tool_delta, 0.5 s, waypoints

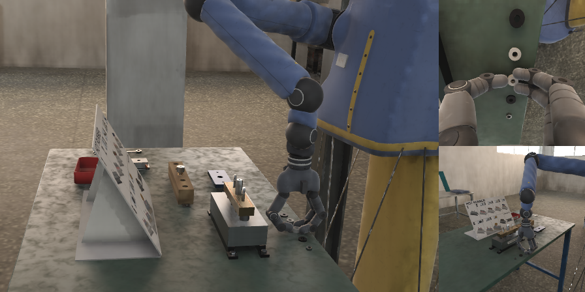R 231 602 1281, 4 100 0, 98 -4 20, 8, tips 0 -18 158, 15 11 160, -15 15 160. Base. Camera 604, 2 29 96, 100 -5 0

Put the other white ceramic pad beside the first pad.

R500501501500500500522t500490502i500513500m500510500 B500500500
